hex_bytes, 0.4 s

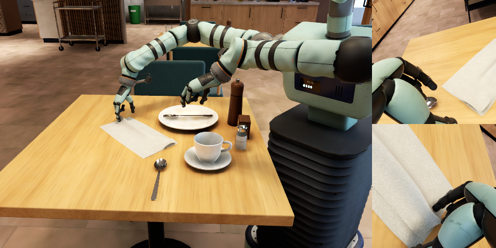R -234 468 1063, 12 98 15, -64 19 -75, 39, tips 13 4 105, 13 74 105, 5 37 62. L 23 324 827, -18 91 37, 91 1 42, 30, tips 12 -10 104, 13 -69 105, 6 -37 62. Camera 492, 0 43 90, 100 0 0

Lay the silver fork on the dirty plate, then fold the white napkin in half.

7F16DF7FE7E08068008418008008008008008008008008007FA80C7F88037F57FE9F1800800800800800800800800800
